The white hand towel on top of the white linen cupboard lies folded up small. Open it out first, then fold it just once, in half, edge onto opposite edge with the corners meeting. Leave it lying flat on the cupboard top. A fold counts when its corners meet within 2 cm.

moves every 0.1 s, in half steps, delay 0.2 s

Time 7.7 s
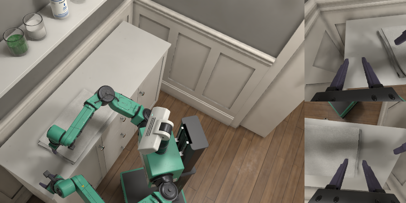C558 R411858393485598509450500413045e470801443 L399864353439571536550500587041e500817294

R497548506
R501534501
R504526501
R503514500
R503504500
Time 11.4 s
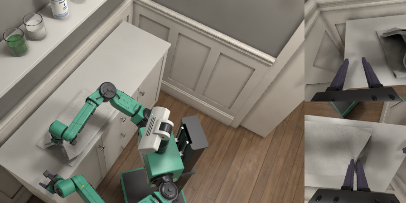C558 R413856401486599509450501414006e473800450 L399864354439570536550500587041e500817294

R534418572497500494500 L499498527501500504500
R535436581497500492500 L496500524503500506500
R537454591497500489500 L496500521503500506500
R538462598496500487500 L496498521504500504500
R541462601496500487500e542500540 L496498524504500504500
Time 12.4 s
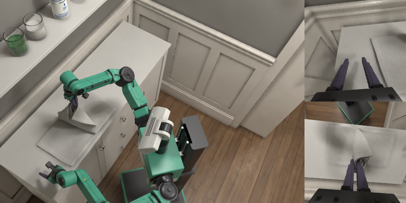C558 R432829448500600499450499414006e496799475 L396864367433564539550500586041e496820300

R551486600500500494500e554486516 L498498523503500506500
R551484600500500494500e554474505 L498496523503500506500
R552486598501500493500e549470498 L496498521
R554492600e545478499 L496498521503500503500
R555498598508500497500e547484501 L498498523503500506500
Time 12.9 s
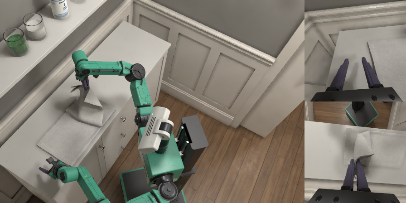C558 R446826478506600496450500413006e510796479 L394864375431560540550500586041e494822303

R558510598517498500500e559482496 L498498523503500506500
R562518597524498504500e571476490 L498496523503500506500
R564520598526498505500e571488493 L498498523503500506500
R564520598526498505500e565504499 L498498523503500506500
R562522597526498505500e559510499 L498498523503500506500
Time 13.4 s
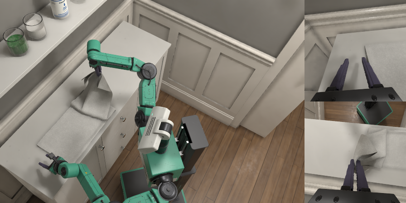C558 R460830501503599510451510413006e527793479 L393864381428556541550500587041e492825307

R562522597526500505500e557512496 L496498521504500504500
R562524594521500507500 L496498521504500504500
R562526591516498510500e554536505 L496496521503500506500
R564532584506498514500e553560515 L498498523
R565540577495500520500e547566515 L499498524501500504500
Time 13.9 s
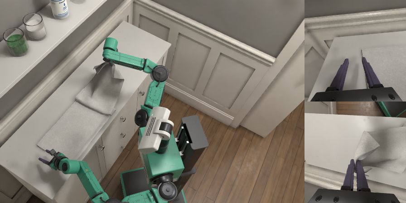C558 R477838529494596527451521415006e543798479 L391864388426552543550500586041e490828311

R565546574489500523500 L498496523503500506500
R565546571488500524500 L496498521503500506500
R563544570488500524500 L496498521503500506500
R563542570488500524500 L498498523504500504500
R556546566490500524500 L498498523504500504500
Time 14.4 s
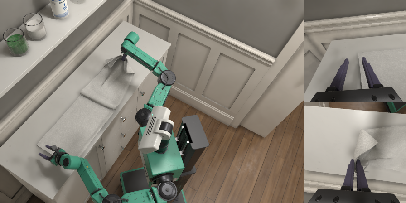C558 R494850549473595515449500414006e552813481 L390864394424548544550500586041e489831316

R549550559493500524500 L497498520501500504500
R542554549496502524500 L499498513
R535556539498504525500
R532556536498504525500 L503496497501500501500
R530552535498504523509
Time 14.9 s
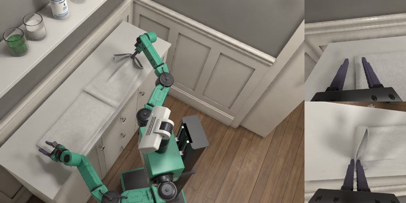C558 R504864562454588510450484415006e550823484 L389864398423546545550500586041e488833319

R520532522499504513500
R509508508501502504518
R504494501 L501498499
R504488501501500499505
R500468503507502498500
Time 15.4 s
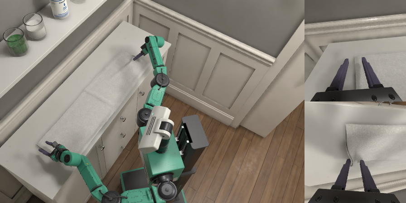C558 R508871567444582510451477416030e544827487 L389864398423546545550500586041e488834319

R496446501513502498505
R496432499514502500500
R494434500514500500500
R496460501510500501500
hold
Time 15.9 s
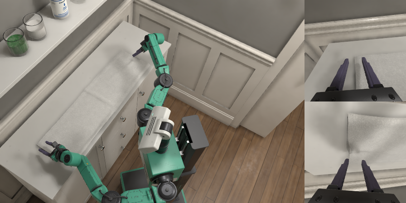C558 R507856568446582520450488414040e550823484 L389864398423546545550500586041e488834319

R501498499
hold
hold
L503498497
hold
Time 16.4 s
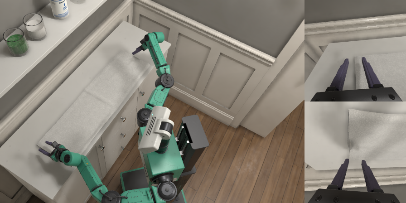C558 R506856568445581520450488414040e551823484 L389864398423546545550500586041e488834319

R500500497
hold
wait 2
R517504522513502493500
R533508549528504483500
R548506574541504472500
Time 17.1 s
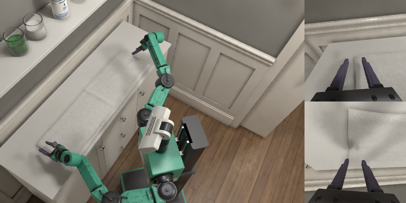C558 R506856569446581521450489414040e551823484 L389864398423546545550500586041e488834319

R559500591552500467500
R564488592557496461500
R561478587559494457500
R555466581559490454500
R546456573559484451500e503494500
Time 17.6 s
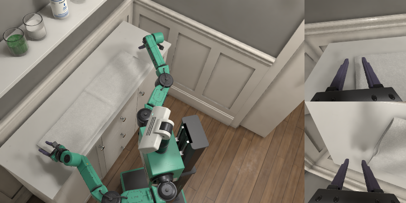C558 R520857590469577555455539420040e550823484 L389864398423546545550500586041e488834319

R535450565556480448500
R525446555554476447500
R509444545551472447500
R496444535550468445500
R482448524547464443500
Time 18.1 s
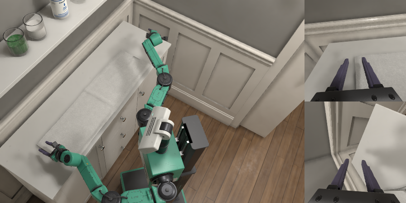C558 R529845608486552584498585448040e550823484 L389864398423546545550500586041e488834319

R469454515544462443500
R456464505542458443500
R448476494539456443500
R440492481536454443500
R436506471533450443500
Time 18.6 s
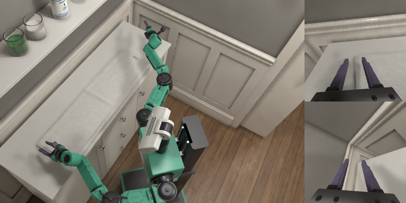C558 R521834613473525593556583494040e551821483 L389864398423546545550500586041e488834319

R434522461527448443500
R434536450523446444500
R437552439519442446500
R445566430516440446500
R458580420513440449500
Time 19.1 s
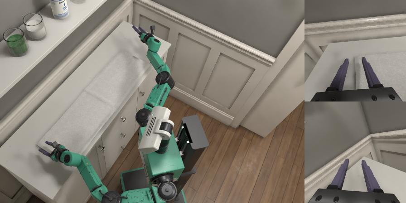C558 R501841602441525576580534550040e551817483 L389864398423546545550500586041e488834319

R470586413508440452500
R483576420504450459500
R493560435501462470500e489488503
R501532462498478484500
R503510486
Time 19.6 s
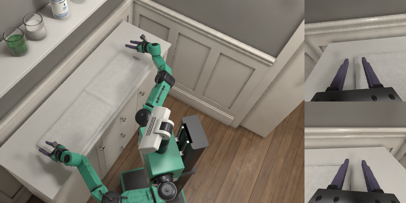C558 R494860583426546549556502583040e550814483 L389864398423546545550500586041e488834319

hold
hold
hold
hold
R476516510 L478514517500500503500
R452534523 L455532537501500504500
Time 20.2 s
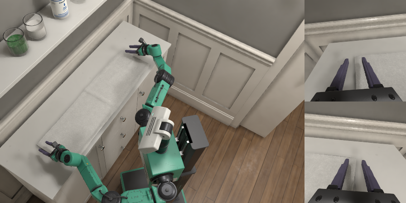C558 R494863580425550544550500586040e549814483 L389864398423546545550500586041e488834319

R451542525 L455538540501500504500
R466536518 L469532529501500504500
R486522506 L487524510
R499514499 L499516499
R501508496 L503510497
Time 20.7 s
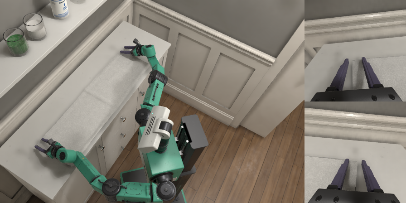C558 R484872585425550543550501587040e540824488 L380872406422543546551500586041e488839337

hold
hold
R501498499500500500460 L503500497500500500460
hold
hold
